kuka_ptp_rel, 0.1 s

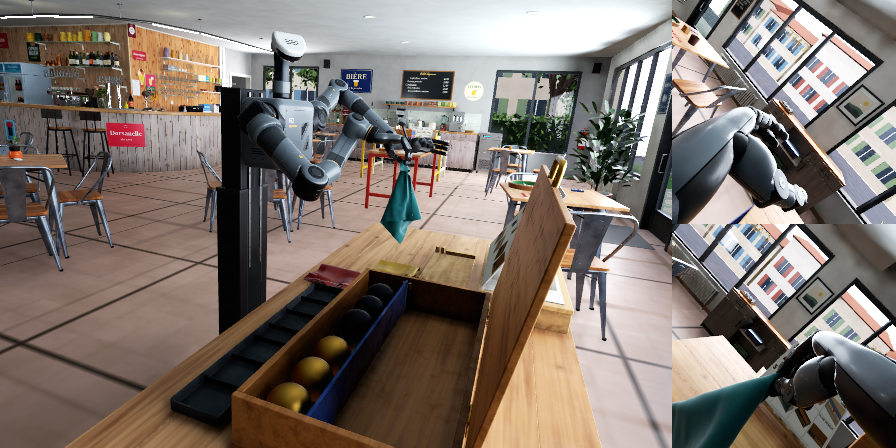R joints 48 23 -59 124 -7 -96 59, 517 62 327, 50 -1 -87, 84 25 48, 0, tips 19 47 120, 25 60 125, 6 54 124, -13 51 121. L joints 21 121 -49 121 131 33 67, 577 476 365, 80 -59 -11, -60 -80 0, 70, tips 17 -4 124, 28 -90 124, 6 -90 124, -16 -90 121. Torso joints 681. Base. Camera 848 -1445 495, -34 90 -26, 93 37 6

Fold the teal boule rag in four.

L: GRIP(70.1)
